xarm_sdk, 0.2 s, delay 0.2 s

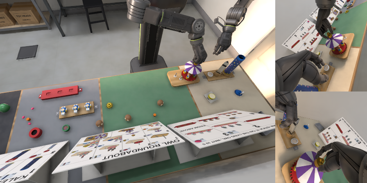R 544 53 147, 1 -1 -100, 94 35 1, 3, tips 0 27 105, 25 49 105, 6 37 58, -8 35 51, -18 34 46. L 486 209 150, 0 0 -100, -86 51 -1, 26, tips 13 -20 105, 20 -58 105, 5 -59 105, -9 -34 55, -18 -34 49. Base. Camera 977 -424 726, -48 14 -87, 24 97 3
right.set_servo_cartesian([544.0, 52.6, 146.6, 179.5, 0.9, 110.3])
right.set_gripper_position(32)
right.move_thumb(0.4, 27.4, 104.8)
right.move_index(25.1, 48.9, 104.5)
right.move_middle(5.6, 37.2, 58.2)
right.move_ring(-8.4, 35.3, 51.5)
right.move_little(-18.1, 34.5, 46.5)
left.set_servo_cartesian([486.2, 209.2, 150.0, -179.7, 0.0, -120.4])
left.set_gripper_position(276)
left.move_thumb(12.9, -19.8, 104.5)
left.move_index(20.3, -58.4, 105.3)
left.move_middle(4.9, -58.8, 105.1)
left.move_ring(-8.5, -34.0, 55.2)
left.move_little(-18.5, -33.5, 49.2)
base.move(0.0, 0.0, 0.0)

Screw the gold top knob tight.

right.set_servo_cartesian([544.3, 53.2, 146.8, 179.5, 0.9, 110.3])
right.set_gripper_position(0)
right.move_thumb(11.3, 34.4, 103.4)
right.move_index(19.2, 43.2, 102.4)
right.move_middle(5.6, 37.3, 58.2)
right.move_ring(-8.4, 35.3, 52.0)
right.move_little(-17.5, 34.7, 46.0)
left.set_servo_cartesian([486.4, 209.5, 149.8, -179.7, 0.0, -120.4])
left.set_gripper_position(279)
left.move_thumb(12.2, -19.4, 104.6)
left.move_middle(4.9, -59.1, 105.1)
left.move_ring(-8.6, -34.3, 54.6)
left.move_little(-18.1, -33.5, 48.9)
base.move(-0.1, 0.1, 0.0)
